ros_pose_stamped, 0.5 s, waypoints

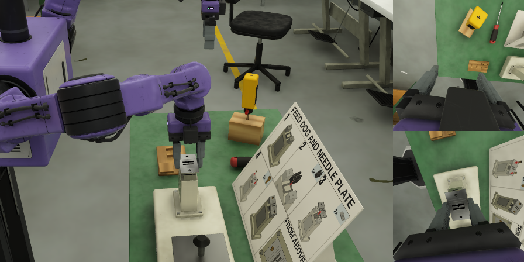R 445 -111 179, 0 0 -100, 100 9 0, 44. L 510 315 332, 0 0 -100, 0 -100 0, 94. Base. Camera 424 -1017 812, 4 85 -52, 100 -3 2
right_pose: {position: {x: 0.4454, y: -0.1112, z: 0.1791}, orientation: {x: 0.673, y: 0.739, z: 0.001, w: 0.001}}
right_gripper: {position: 0.0439}
left_pose: {position: {x: 0.5097, y: 0.3151, z: 0.3316}, orientation: {x: 1.000, y: 0.000, z: 0.000, w: 0.000}}
left_gripper: {position: 0.0940}
base: {forward: 0.0000, left: 0.0000, turn_left: 0.000}

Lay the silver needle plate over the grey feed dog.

right_pose: {position: {x: 0.4446, y: -0.1107, z: 0.1765}, orientation: {x: 0.675, y: 0.738, z: 0.000, w: -0.002}}
right_gripper: {position: 0.0358}
left_pose: {position: {x: 0.5095, y: 0.3151, z: 0.3318}, orientation: {x: 1.000, y: 0.000, z: 0.002, w: 0.000}}
base: {forward: 0.0003, left: 0.0000, turn_left: 0.000}
